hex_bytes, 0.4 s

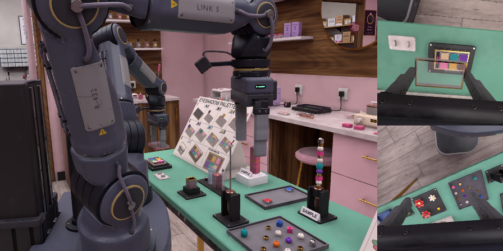R 111 158 641, 0 100 0, -12 0 99, 110. L -133 341 1406, 0 100 -1, -44 1 90, 93. Base. Camera 451, 0 19 98, 100 2 0

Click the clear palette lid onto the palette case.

8038047FE80080080000081394FA087F280E7F434E800800800
